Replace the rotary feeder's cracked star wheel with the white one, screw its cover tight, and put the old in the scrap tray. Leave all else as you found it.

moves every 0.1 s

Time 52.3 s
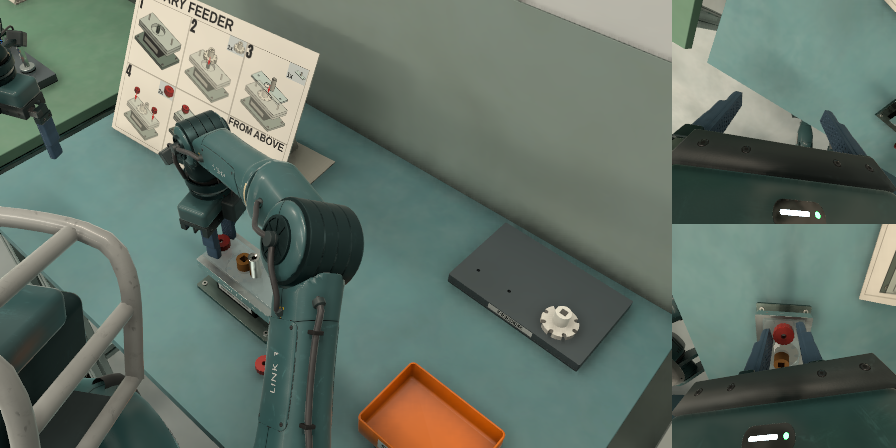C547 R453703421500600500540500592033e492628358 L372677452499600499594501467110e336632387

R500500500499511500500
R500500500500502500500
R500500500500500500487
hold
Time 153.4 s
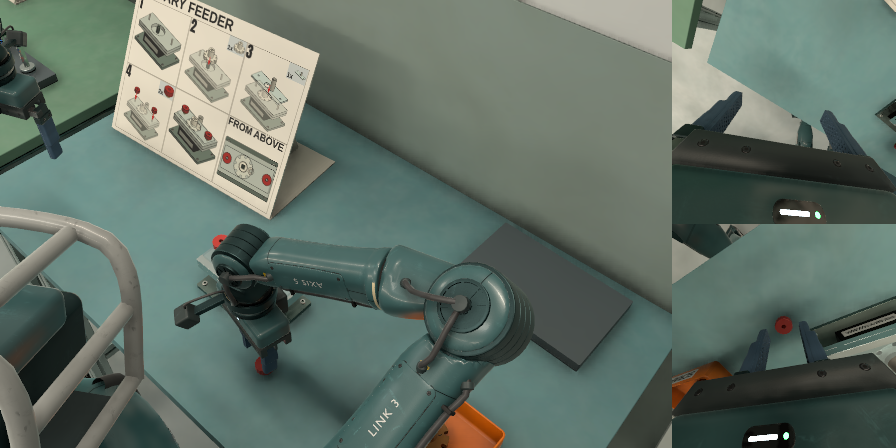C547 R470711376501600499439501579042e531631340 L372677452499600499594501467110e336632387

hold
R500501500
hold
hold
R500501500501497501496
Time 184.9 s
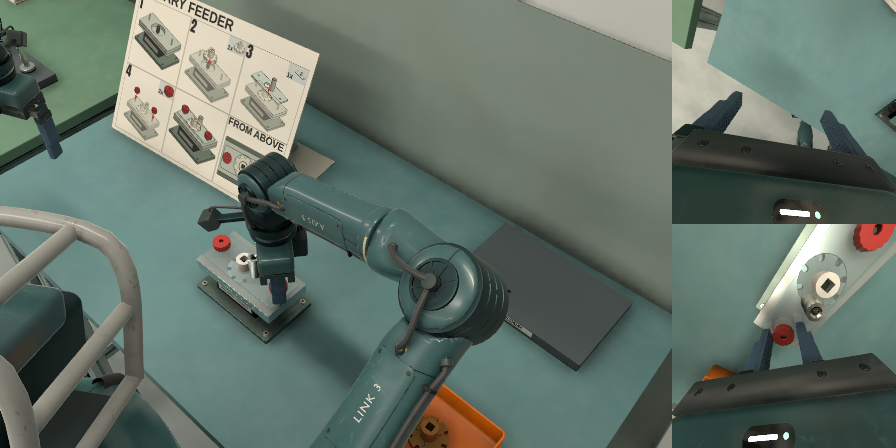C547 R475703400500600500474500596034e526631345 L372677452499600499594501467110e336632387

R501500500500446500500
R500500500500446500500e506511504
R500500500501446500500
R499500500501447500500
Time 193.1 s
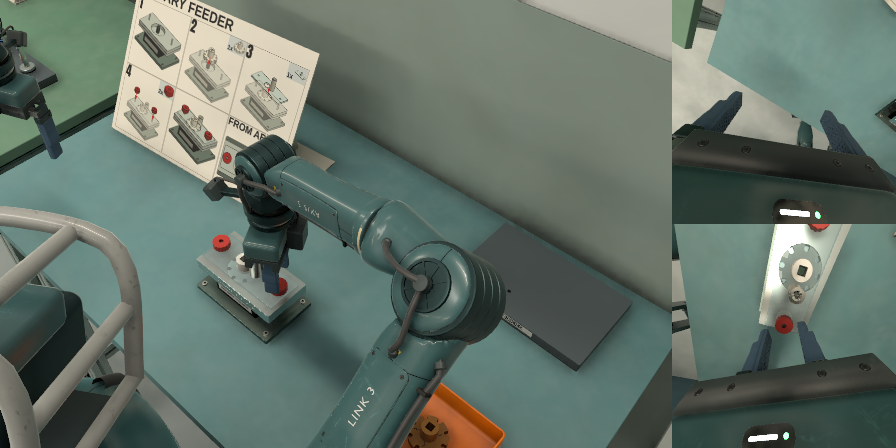C547 R476693400500600500518500598041e524625341 L372677452499600499594501467110e336632387

R499467472500492500500
R498474462500492500500
R496480457500492500500
R497484458499493500500
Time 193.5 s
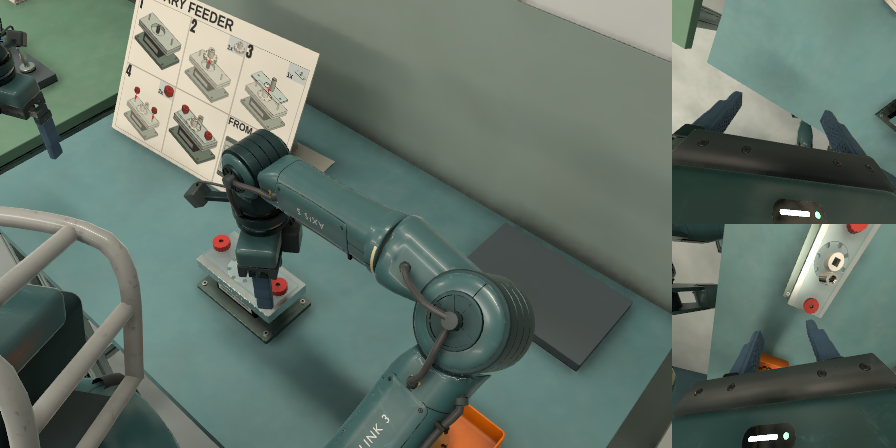C547 R474681385500600501505499600060e528621330 L372677452499600499594501467110e336632387

R497487462499494500500e508494475
R498492473499496500500
R499495484500497500500
R500498493
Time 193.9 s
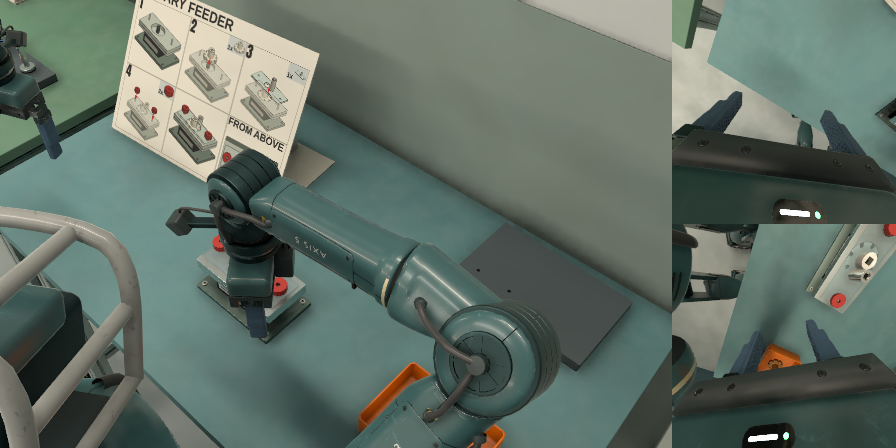C547 R473677372500600501498499600060e531620321 L372677452499600499594501467110e336632387

hold
hold
hold
hold
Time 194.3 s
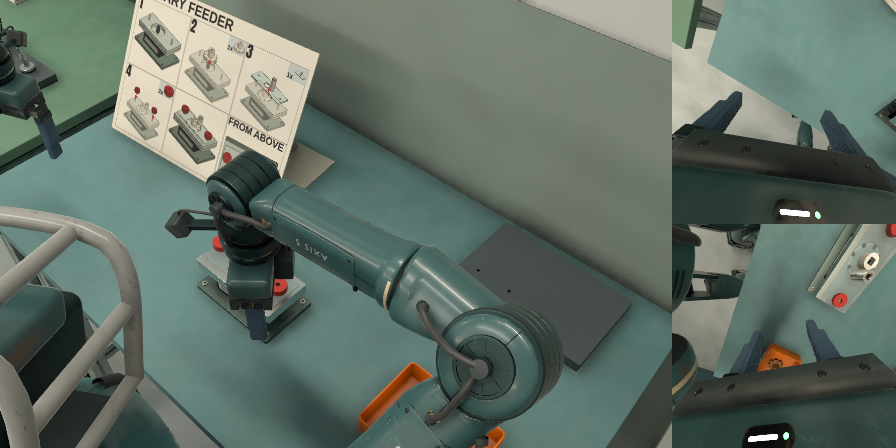C547 R473677372500600500498500600060e531620321 L372677452499600499594501467110e336632387

hold
hold
hold
hold
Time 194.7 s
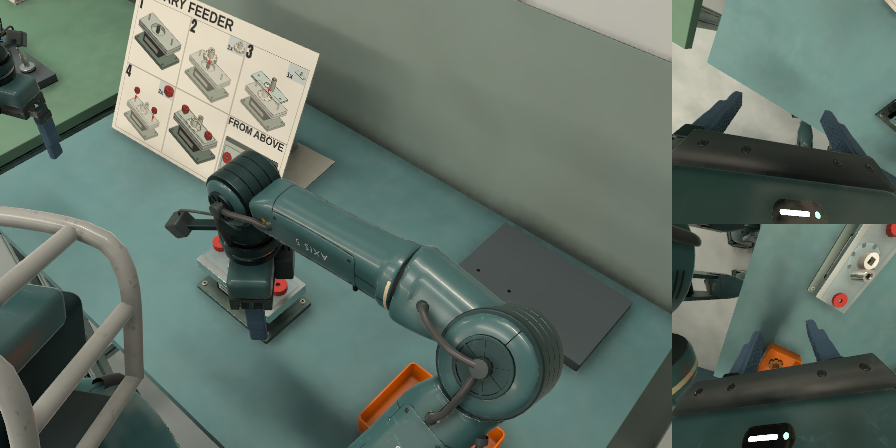C547 R473677372500600500498500600060e531620321 L372677452499600499594501467110e336632387

done
